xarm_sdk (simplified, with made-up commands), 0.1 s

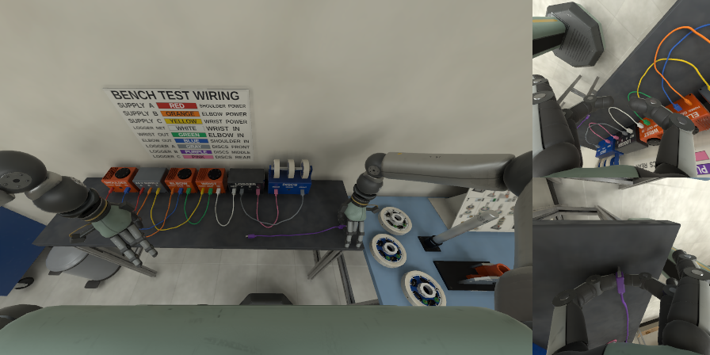R 425 -314 7, -28 14 -95, -96 -11 27, 5, tips 0 -13 129, 23 78 145, 0 9 130, -23 78 145. L 347 389 163, 5 -17 -98, 82 56 -6, 19, tips 0 19 129, 23 -101 131, 0 -17 130, -23 -102 129. Base. Head 0 51. Camera 130 1 704, 63 0 -78, 0 -100 0
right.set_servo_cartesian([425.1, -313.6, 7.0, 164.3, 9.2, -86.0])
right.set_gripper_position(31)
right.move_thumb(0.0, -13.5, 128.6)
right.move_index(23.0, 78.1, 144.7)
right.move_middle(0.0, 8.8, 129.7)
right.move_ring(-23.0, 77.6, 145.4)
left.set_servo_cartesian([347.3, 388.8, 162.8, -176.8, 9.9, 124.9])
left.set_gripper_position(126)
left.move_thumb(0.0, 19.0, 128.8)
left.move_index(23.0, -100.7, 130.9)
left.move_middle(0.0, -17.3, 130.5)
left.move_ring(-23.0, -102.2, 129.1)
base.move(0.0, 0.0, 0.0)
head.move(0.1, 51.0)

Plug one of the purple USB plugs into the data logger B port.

right.set_servo_cartesian([425.6, -313.0, 7.6, 164.3, 9.2, -86.0])
right.set_gripper_position(0)
right.move_thumb(0.0, -4.8, 123.6)
right.move_index(23.0, 78.6, 144.5)
right.move_middle(0.0, -1.7, 124.6)
right.move_ring(-23.0, 78.4, 144.9)
left.set_servo_cartesian([347.4, 388.9, 162.8, -176.8, 9.9, 124.9])
left.set_gripper_position(128)
left.move_thumb(0.0, 19.6, 129.3)
left.move_index(23.0, -103.3, 128.4)
left.move_middle(0.0, -17.1, 130.6)
left.move_ring(-23.0, -102.3, 129.1)
base.move(0.0, -0.1, 0.0)
head.move(0.2, 50.9)
